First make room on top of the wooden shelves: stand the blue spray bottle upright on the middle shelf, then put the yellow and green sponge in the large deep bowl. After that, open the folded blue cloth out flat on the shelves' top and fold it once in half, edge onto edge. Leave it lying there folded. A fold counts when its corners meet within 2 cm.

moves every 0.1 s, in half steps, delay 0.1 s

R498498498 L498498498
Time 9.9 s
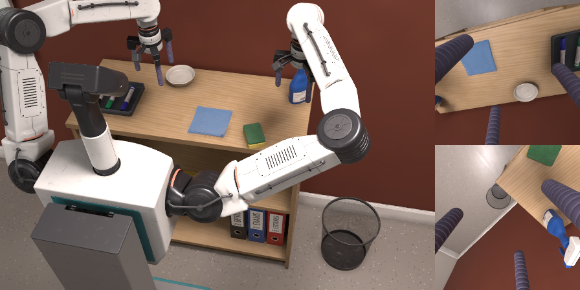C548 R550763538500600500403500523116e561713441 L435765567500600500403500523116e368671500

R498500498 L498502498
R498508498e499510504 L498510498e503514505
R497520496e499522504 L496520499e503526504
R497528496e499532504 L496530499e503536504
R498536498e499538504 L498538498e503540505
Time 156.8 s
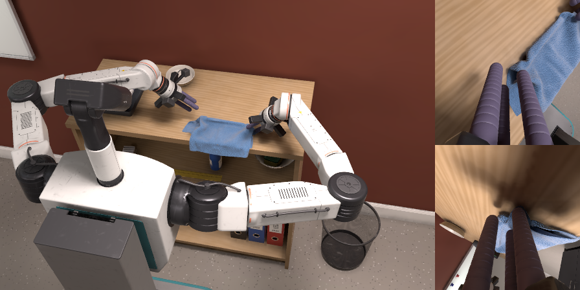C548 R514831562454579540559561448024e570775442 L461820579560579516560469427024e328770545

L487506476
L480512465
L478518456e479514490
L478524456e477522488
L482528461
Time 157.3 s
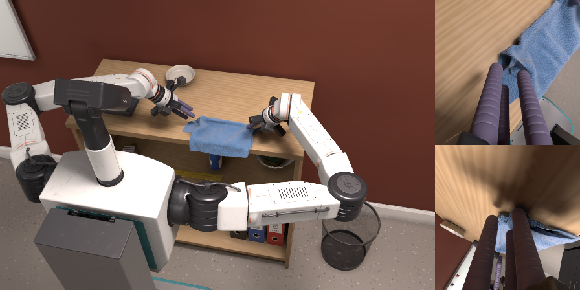C548 R514831562454579540559561448024e570775442 L457823571560579516560469427024e323771543

L488528474
L494524483
L496518493
L497510496
hold
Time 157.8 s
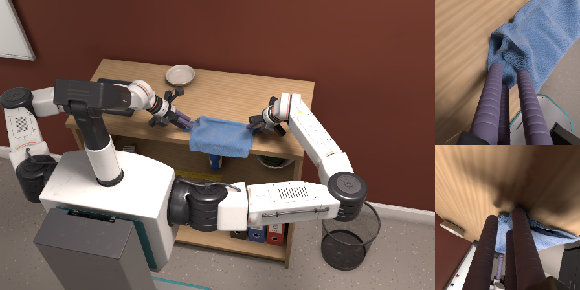C548 R514831562454579540559561448024e570775442 L455830566560579516560469427024e320775542

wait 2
L498500498
L498502498
L500504498
L500504498
hold
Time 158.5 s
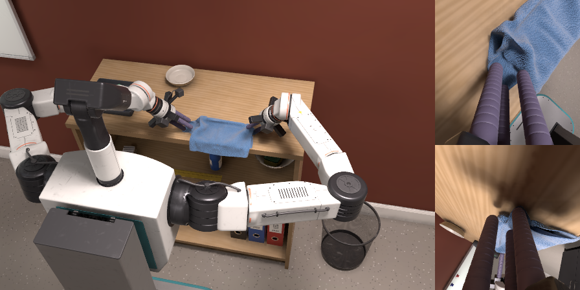C548 R514831562454579540559561448024e570775442 L455831566560579516560469427024e320775541

L498502498
L498504498
L498506498
L498508498
R498498498 L498498498
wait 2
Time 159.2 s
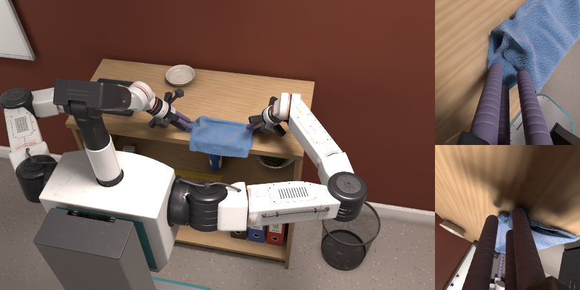C548 R514831562454579540559561448024e570774442 L455831566560579516560469427024e320775541

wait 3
L500500498502500500500
L499500496
L500502492
L502502489
L505502483500502500500
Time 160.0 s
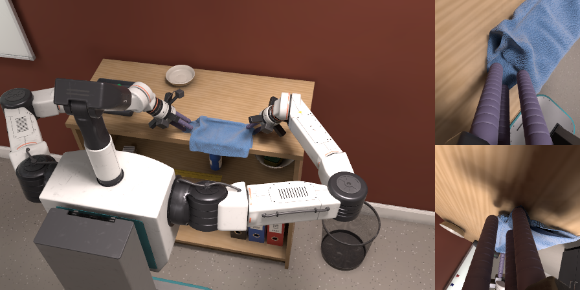C548 R514831562454579540559561448024e570774442 L456831565560579516560469426024e320775541

L505502476
L507502474
L509502474
L510502478
L510502481
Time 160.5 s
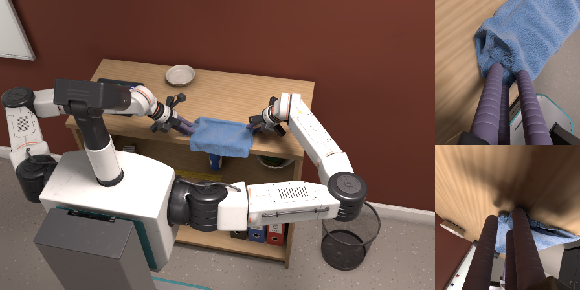C548 R514831562454579540559561448024e570774442 L457831560560579516560470426024e322775542

L507502484
L504502489
L501496496
L498488500e500502500
L496476511e500496500
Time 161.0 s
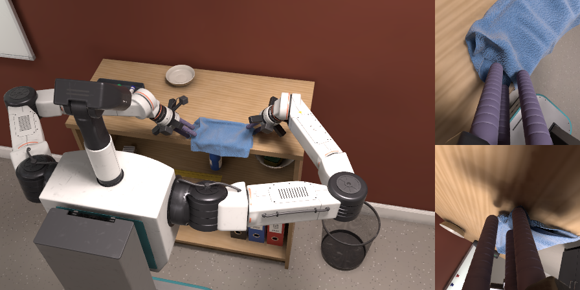C548 R514831562454579540559561448024e570774442 L459831557560579516560470426024e323775543

L492468522e500488500
L494464538e496484501
L492466551e502486502
L493472555e507490503
L494480550e505490503
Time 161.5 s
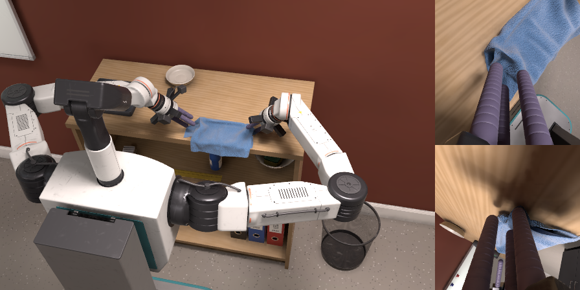C548 R514831562454579540559561448024e570774442 L458823565560579516560470426024e322772543

L496486538e507498503
L497490523
L498494511
hold
L498498498
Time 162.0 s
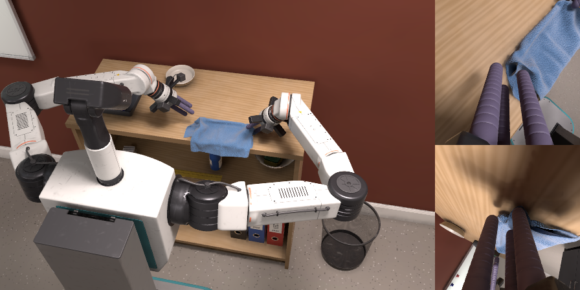C548 R514831562454579540559561448024e570774442 L457820575560579516560469426024e323770543

hold
L500500498
L506502491
L515506483
L524512477500498500500
L530518475
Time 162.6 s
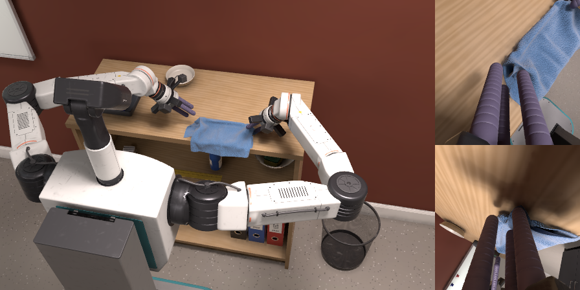C548 R514831562454579540559561448024e570774442 L459821573560579516560469426024e325770544

L528522478
L525522482500500500500e528518508
L517520492e522520506
L508518498
L504512499
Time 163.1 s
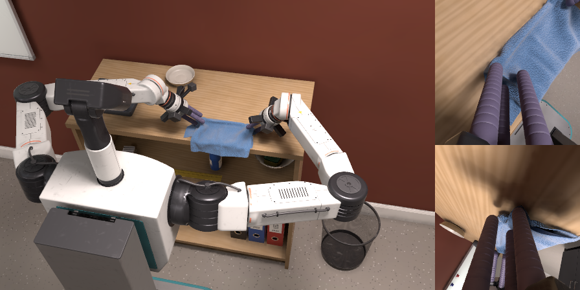C548 R514831562454579540559561448024e570775442 L467827568559579516561470427024e331773546

L502506500
L500502502
L499500504
L498500509
L499500513
